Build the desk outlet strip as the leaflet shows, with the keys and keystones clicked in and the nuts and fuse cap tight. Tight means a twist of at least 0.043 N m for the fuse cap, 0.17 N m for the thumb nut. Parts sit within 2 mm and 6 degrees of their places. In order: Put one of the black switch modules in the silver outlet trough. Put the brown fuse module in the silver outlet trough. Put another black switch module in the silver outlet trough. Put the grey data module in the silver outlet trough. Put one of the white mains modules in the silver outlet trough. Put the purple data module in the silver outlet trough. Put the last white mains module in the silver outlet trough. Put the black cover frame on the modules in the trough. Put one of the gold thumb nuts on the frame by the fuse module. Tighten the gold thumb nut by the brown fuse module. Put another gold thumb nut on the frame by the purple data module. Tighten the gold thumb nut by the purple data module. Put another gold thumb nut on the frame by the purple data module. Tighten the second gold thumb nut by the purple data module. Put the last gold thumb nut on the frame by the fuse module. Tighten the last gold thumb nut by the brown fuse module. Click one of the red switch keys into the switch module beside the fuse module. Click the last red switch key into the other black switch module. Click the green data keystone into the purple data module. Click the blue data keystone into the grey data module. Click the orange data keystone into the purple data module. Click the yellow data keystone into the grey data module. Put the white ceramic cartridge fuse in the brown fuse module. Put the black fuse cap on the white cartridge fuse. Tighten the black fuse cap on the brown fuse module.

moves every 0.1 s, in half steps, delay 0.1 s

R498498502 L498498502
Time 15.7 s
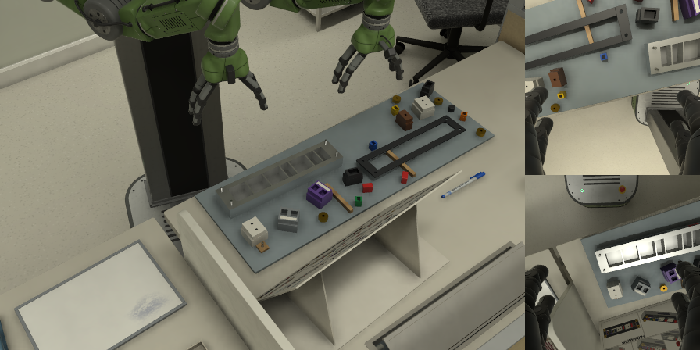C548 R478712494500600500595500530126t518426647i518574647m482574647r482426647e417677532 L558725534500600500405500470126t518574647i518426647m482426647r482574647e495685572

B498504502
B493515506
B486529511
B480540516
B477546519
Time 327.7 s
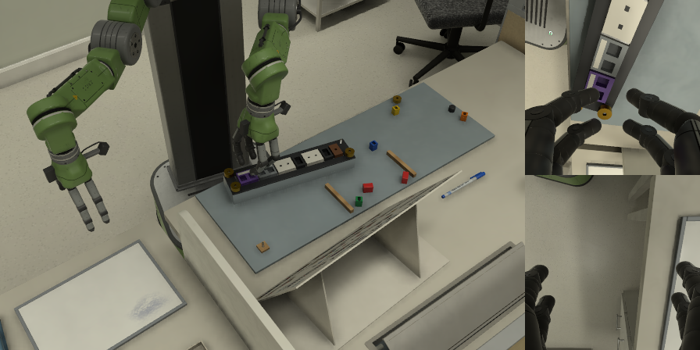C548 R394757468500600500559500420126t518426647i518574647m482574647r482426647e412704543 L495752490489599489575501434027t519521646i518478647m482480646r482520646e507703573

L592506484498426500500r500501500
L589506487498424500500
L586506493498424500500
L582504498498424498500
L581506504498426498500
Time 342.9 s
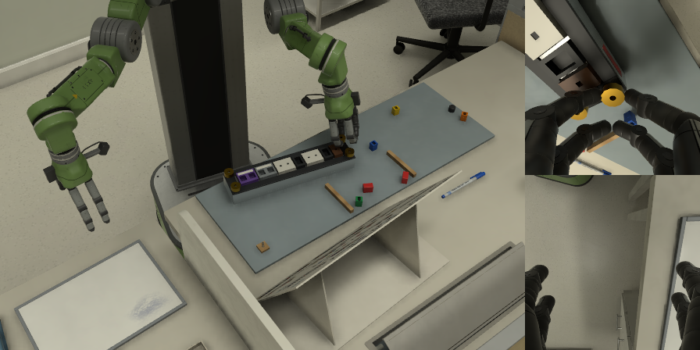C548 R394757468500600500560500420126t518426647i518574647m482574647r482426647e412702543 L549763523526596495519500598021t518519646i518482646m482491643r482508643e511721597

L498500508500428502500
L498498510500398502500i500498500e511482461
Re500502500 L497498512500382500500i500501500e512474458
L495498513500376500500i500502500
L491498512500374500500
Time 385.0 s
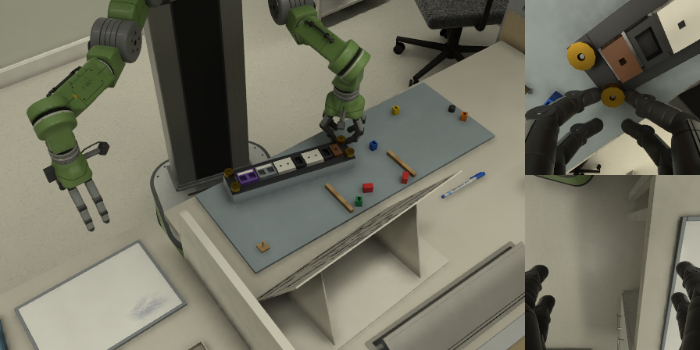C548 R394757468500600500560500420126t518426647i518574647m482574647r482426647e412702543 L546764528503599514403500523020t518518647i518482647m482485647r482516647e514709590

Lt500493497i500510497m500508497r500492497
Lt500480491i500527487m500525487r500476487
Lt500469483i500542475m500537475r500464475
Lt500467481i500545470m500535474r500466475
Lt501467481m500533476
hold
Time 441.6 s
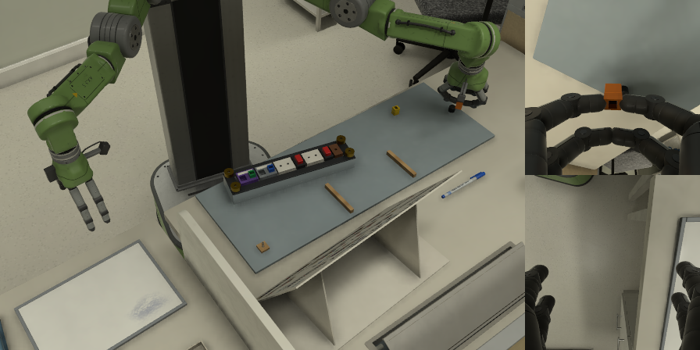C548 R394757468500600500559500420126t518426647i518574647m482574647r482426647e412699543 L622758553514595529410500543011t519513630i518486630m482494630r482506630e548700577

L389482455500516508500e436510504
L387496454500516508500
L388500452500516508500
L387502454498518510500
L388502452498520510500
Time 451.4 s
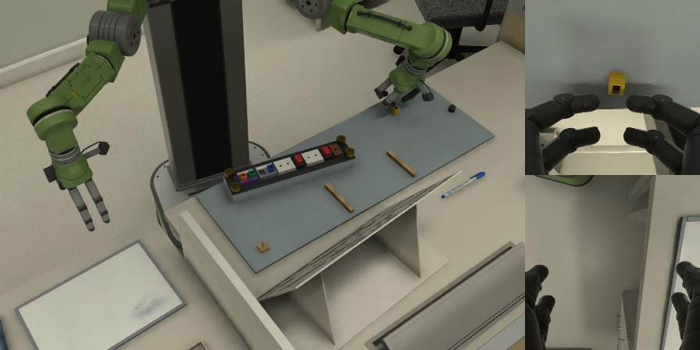C548 R394757468500600500560500420126t518426647i518574647m482574647r482426647e412698543 L584769565483594530414500449023t519520630i518480630m482481631r482519631e531702588

hold
hold
L498508500500508500500
L496514499500516500500
L496518501
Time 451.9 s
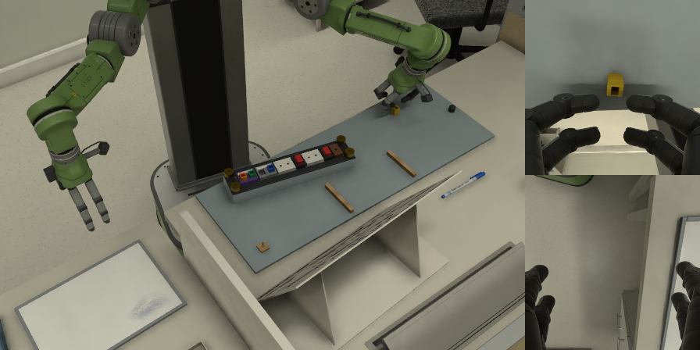C548 R394757468500600500560500420126t518426647i518574647m482574647r482426647e412698543 L584770565484594531412500453023t519520630i518480630m482481631r482519631e530702588

L498516502
L500514502
L500510500
hold
hold
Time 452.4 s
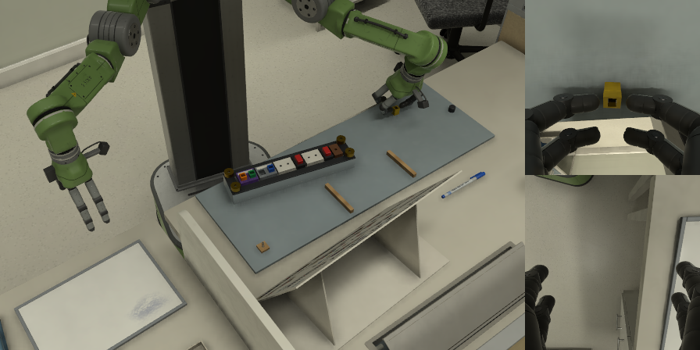C548 R394757468500600500560500420126t518426647i518574647m482574647r482426647e412698543 L584774565485594531410500456023t519520630i518480630m482481631r482519631e530705588

hold
Lt500494500i500505500m500505500r500495500
hold
L500500502i500505500m500505500r500495500
Lt500497500i500505500m500505500r500495500
Lt500503500i500499500m500505500r500495500
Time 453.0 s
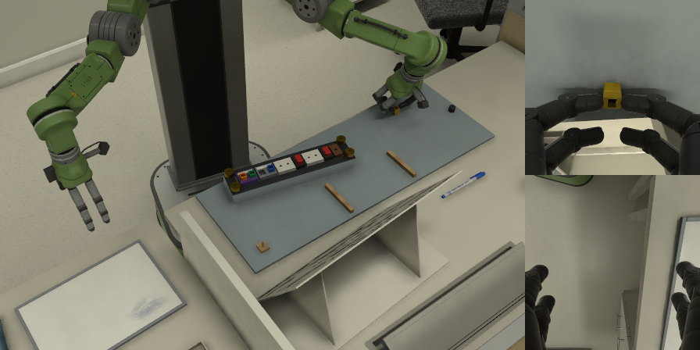C548 R394757468500600500560500420126t518426647i518574647m482574647r482426647e412698543 L584774565485594531410500456014t519514630i518484631m482485631r482515631e530705588

Li500499500m500505500r500495500
Lm500505500r500495500
Lm500505500r500495500
Lm500505500r500495500
Lt500497500i500503499m500502499r500498499
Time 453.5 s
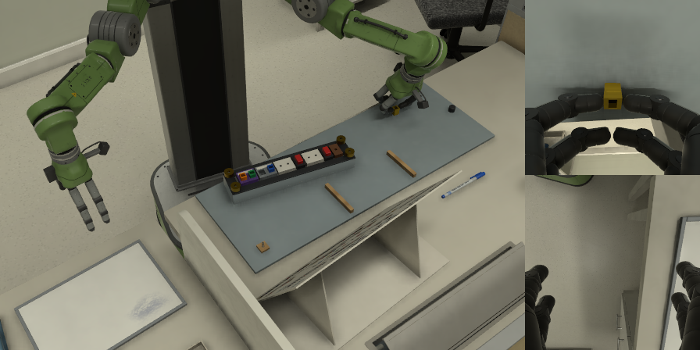C548 R394757468500600500560500420126t518426647i518574647m482574647r482426647e412698543 L584774565485594531410500456017t519517630i518484631m482492631r482508631e530705588

Lt500493498i500508496m500506496r500494496
Lt500494500i500505500m500503499r500497499
Lt500499500i500501500m500502499r500498499
L500490500498502500500t500497498i500505497m500506497r500494497
L498470500498506500500t500494496i500511494m500510494r500490494
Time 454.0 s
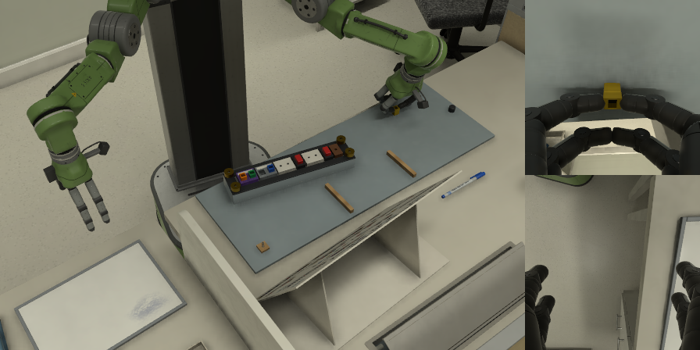C548 R394757468500600500560500420126t518426647i518574647m482574647r482426647e412698543 L584774565485594531410500456013t519514631i518485631m482493631r482506631e530705588

L490446490498514502500t500493496i500512493m500511493r500489493
L474424470495522503500t500492496i500512494m500512493r500488493e484474498
L457424447495532503500e479480495
L441442427495540503500e476490490
L429466414495546505500e479496483
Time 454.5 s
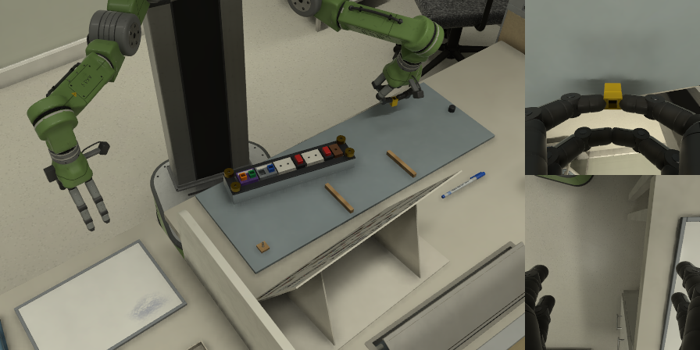C548 R394757468500600500560500420126t518426647i518574647m482574647r482426647e412697543 L578759557490595530404498474011t519513630i518486630m482494630r482506630e525700588

L425486407492550508500
L423496407492554510500
L421500406492558510500
L416500409493560511500
L411502414493560511500
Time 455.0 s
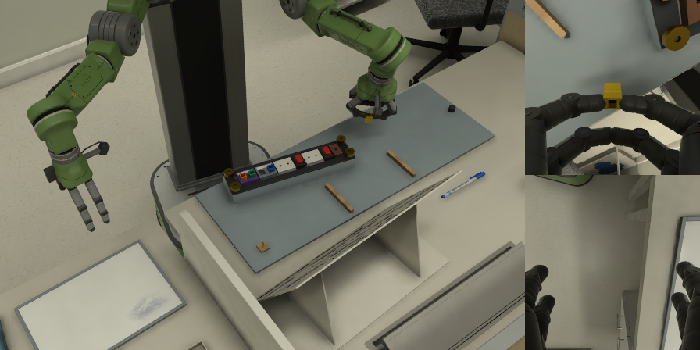C548 R394757468500600500560500420126t518426647i518574647m482574647r482426647e412698543 L559756533498596527402492521011t519513630i518486630m482494630r482506630e520700581

L407502422493560511500
L402500427495558511500
L396500432497558512500
L393502439497556512500
L391500447497552512500
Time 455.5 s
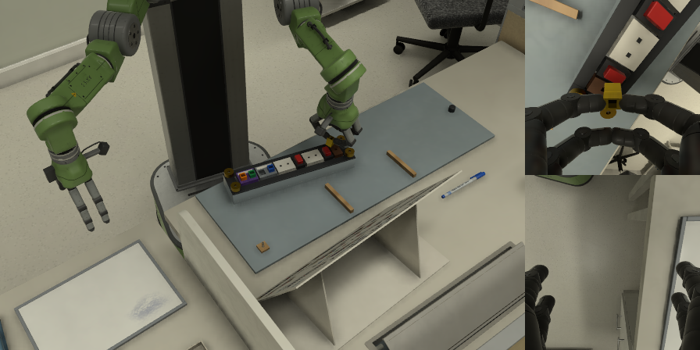C548 R394757468500600500559500420126t518426647i518574647m482574647r482426647e412698543 L537756515503597524423486563011t519513630i518486630m482494630r482506630e516700574

L388500452499548512500
L387502454500544510500
L389504455500540508500
L406512462500532508500
L436526475501520506500
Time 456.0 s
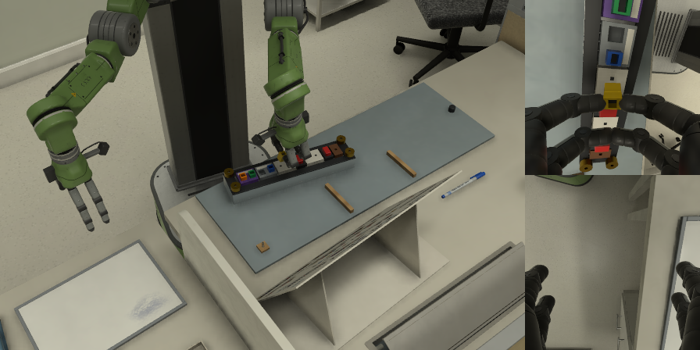C548 R394757468500600500560500420126t518426647i518574647m482574647r482426647e412698543 L509757502505597523457481588011t519513630i518486630m482494630r482506630e508698564

L466530488499510504500
hold
L500504502498502502500
hold
hold
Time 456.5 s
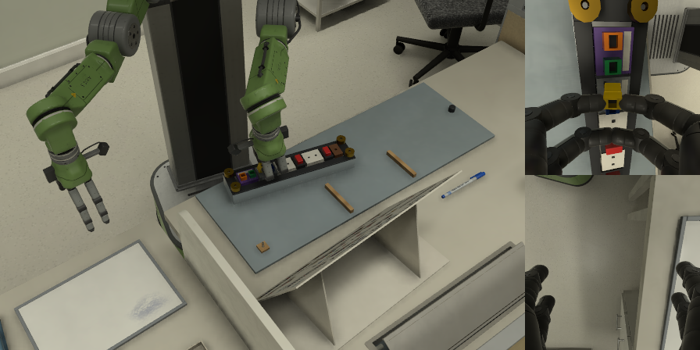C548 R394757468500600500560500420126t518426647i518574647m482574647r482426647e412697543 L500761498505597523467480592011t519513630i518486630m482494630r482506630e505700561

L502500502
L501504504498502500500
L503506505
L503508505500502500500
L503506503
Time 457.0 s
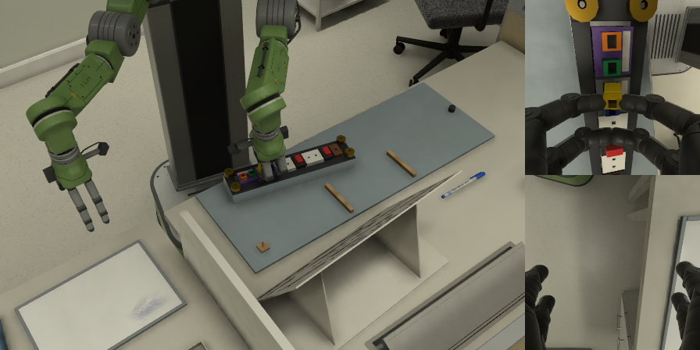C548 R394758468500600500559500420126t518426647i518574647m482574647r482426647e412698543 L500762498505597522468481593011t519513630i518486630m482494630r482506630e505701561

L502504500
L504502501
L506502501
L504500501497500495500
L500498502494500488500
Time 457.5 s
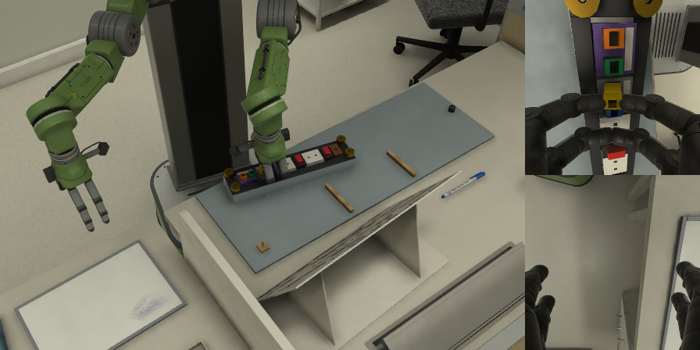C548 R394758468500600500560500420126t518426647i518574647m482574647r482426647e412698543 L501764498506597523468480593011t519513630i518486630m482494630r482506630e505702561

L497498503492500482500e487514511
L495500505491500477500
L495500505494500482500
L497498503496500491500
hold
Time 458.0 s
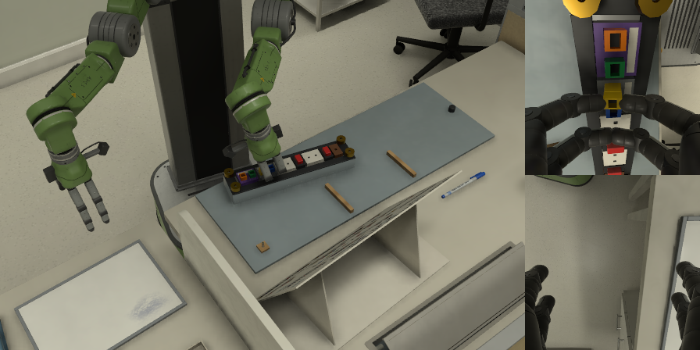C548 R394757468500600500559500420126t518426647i518574647m482574647r482426647e412698543 L500764498519597517466490594011t519513630i518486630m482494630r482506630e502704564

L502500502
hold
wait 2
L502498502
L503498503
hold
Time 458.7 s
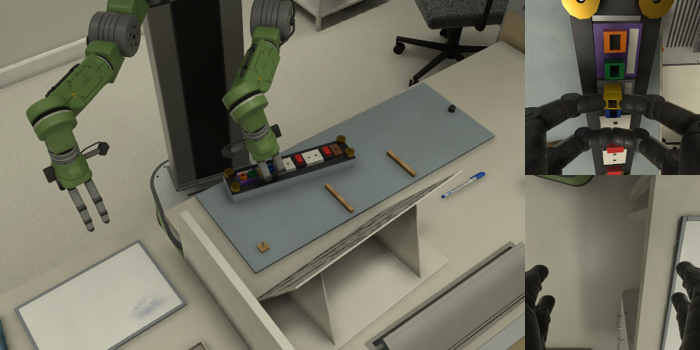C548 R394757468500600500559500420126t518426647i518574647m482574647r482426647e412698543 L500764498520597516466491594011t519513630i518486630m482494630r482506630e502704564

hold
hold
L500498502499500496500
L497498503497500487500
L495498503494502480500
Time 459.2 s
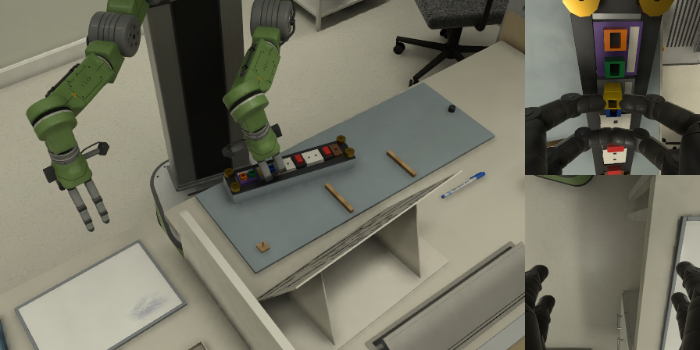C548 R394757468500600500559500420126t518426647i518574647m482574647r482426647e412698543 L500764498522596516466492594011t519513630i518486630m482494630r482506630e501704564

L495498505490502479500
L497500503491502484500
L500504502
L502506502
L502508502
